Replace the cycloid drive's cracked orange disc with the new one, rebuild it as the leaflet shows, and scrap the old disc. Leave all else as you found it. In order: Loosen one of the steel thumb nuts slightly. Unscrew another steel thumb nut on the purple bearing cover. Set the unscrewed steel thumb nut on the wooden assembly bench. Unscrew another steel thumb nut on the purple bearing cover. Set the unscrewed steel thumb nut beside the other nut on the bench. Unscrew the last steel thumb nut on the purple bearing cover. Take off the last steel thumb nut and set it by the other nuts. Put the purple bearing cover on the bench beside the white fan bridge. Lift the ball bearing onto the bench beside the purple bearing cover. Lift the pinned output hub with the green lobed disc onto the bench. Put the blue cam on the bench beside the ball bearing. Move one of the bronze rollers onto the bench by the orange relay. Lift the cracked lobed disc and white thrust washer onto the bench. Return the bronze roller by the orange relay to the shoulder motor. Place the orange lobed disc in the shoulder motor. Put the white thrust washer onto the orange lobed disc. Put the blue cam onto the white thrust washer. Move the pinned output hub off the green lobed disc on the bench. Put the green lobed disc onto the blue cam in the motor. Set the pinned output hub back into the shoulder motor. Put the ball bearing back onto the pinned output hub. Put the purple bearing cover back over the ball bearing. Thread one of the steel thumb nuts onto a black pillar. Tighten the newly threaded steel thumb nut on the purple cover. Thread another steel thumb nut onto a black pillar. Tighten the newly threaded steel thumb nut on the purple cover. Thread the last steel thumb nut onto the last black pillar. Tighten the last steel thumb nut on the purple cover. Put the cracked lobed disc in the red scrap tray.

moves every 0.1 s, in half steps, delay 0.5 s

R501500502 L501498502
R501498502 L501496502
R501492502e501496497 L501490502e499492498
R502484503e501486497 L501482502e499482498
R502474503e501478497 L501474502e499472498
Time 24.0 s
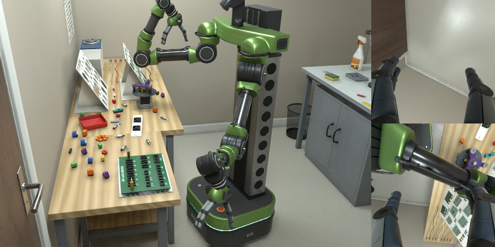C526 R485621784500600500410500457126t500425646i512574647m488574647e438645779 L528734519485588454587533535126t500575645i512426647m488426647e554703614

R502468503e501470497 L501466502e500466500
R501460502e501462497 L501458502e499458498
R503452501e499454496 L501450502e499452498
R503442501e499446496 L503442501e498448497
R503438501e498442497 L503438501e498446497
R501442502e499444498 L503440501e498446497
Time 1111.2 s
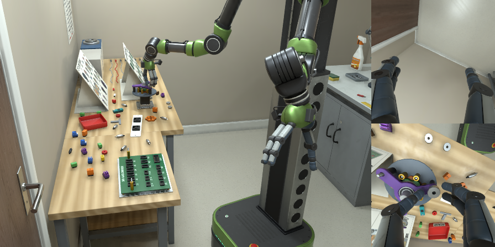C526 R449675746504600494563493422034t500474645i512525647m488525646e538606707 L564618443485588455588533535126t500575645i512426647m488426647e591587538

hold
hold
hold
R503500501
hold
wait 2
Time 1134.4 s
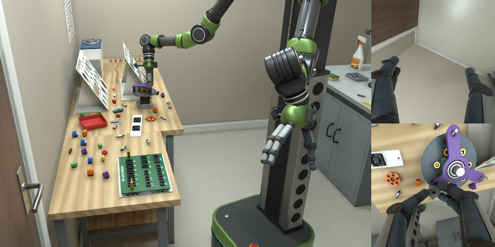C526 R450675745501600507498493600016t500483645i512516647m488516647e523597720 L564618443485588455588533535126t500575645i512426647m488426647e591587538

R503498501499556503500
R503498501499556503500
R503498501501556502500
R503498501501556502500
R502498499501556502500
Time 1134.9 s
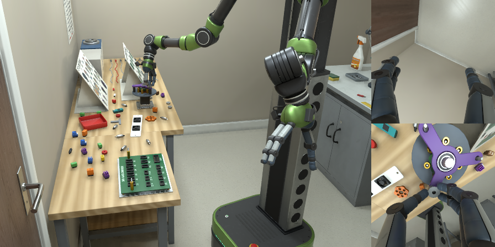C526 R450675745504600506539493592016t500483645i512516647m488516647e529600718 L564618443485588454588533535126t500575645i512426647m488426647e591587538

R500498500501554502500
R500498500501554502500
R501498502501556502500
R501498502501556502500
R501498502501556502500
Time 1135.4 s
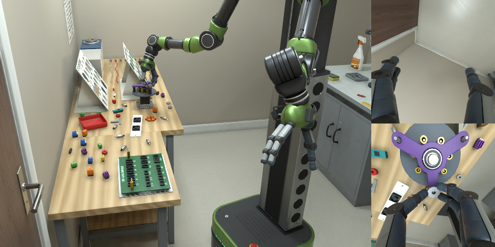C526 R449675746506600504574493567016t500482645i512515646m488516646e534603715 L564618443485588454588533535126t500575645i512426647m488426647e591587538

R501498502501554502500
R501498502501552502500
R501498502501548502500
R501498502501538502500
R501498502501528502500
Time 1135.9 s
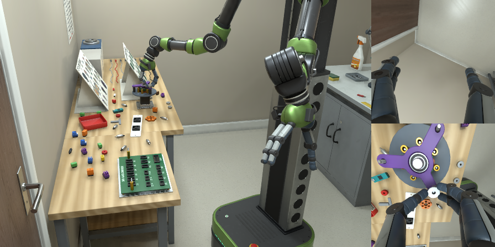C526 R449676746507600501595493530016t500482645i512515646m488516646e538606712 L564618443485588455588533535126t500575645i512426647m488426647e591587538

hold
R501498502500506500500
R501498502500502500500
hold
hold
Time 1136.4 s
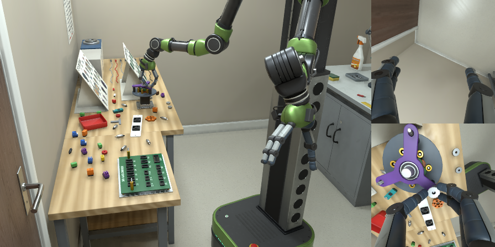C526 R449676746507600499599493493016t500482645i512515646m488516646e540607709 L564618443485588455588533535126t500575645i512426647m488426647e591587538

Rt500508497i500494498m500494499
Rt500503499i500498499m500498499
Rt500499500i500501500m500501500
Rt500498500i500502500m500502500
Rt500497500i500503500m500503500
Rt500496500i500504500m500504500
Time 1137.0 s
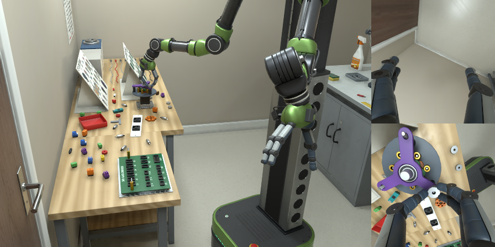C526 R449675746507600498599493486018t500482645i512516646m488517647e541607709 L564618443485588455588533535126t500575645i512426647m488426647e591587538

Rt500494500i500507500m500506500
hold
hold
Rm500502500
hold
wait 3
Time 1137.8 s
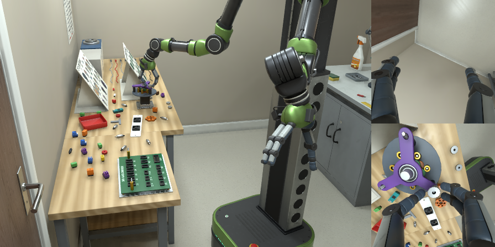C526 R449675746507600499599493486031t500475645i512523647m488523647e541607709 L564618443485588455588533535126t500575645i512426647m488426647e591587538

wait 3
R502500499500492500500
R502500499500482500500
R502500499500468500500
R503498501500456500500
R503498501500438500500
R501498502500426500500
R501500502498414501500
R502500499498410501500
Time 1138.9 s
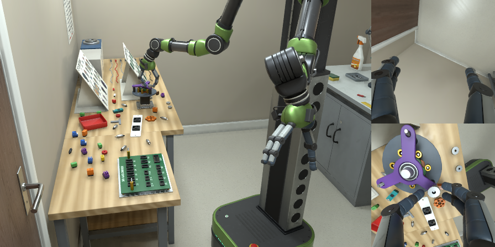C526 R449676746507600499599493492034t500474645i512525647m488525647e541607709 L564618443485588455588533535126t500575645i512426647m488426647e591587538

R502500499498406501500
R504500499500406500500
R504498499499404498500
R504498499499406498500
R504498499499406498500
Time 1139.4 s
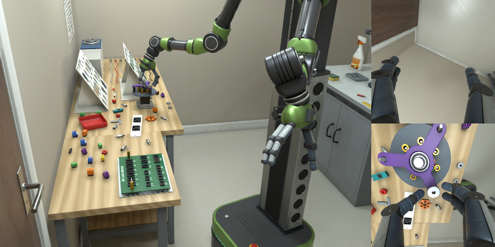C526 R449676745507600503590493544034t500474645i512525647m488525647e538605712 L564618443485588455588533535126t500575645i512426647m488426647e591587538

R504498499500406500500
R504498499500406500500
R503498501499406498500
R504498502499406498500
R504498502499406498500
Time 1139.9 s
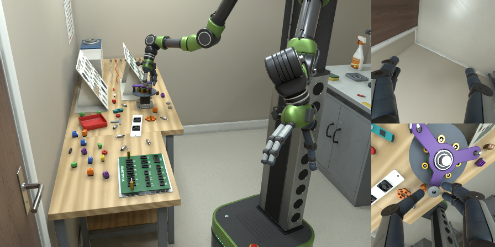C526 R450676745503600507537493593034t500474645i512525647m488525647e530601717 L564618443485588455588533535126t500575645i512426647m488426647e591587538

R504498502500406500500
R503498501500406500500
R504498502500406500500
R502498503499404498500
R504500502499404498500
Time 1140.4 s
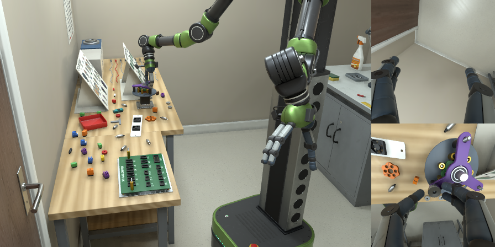C526 R450676745498600507465493593034t500474645i512525647m488525647e520595720 L564618443485588455588533535126t500575645i512426647m488426647e591587538

R502498503502406499500
R501498502502406499500
R501498502500406500500
R504500502500406500500
R504500502500406500500
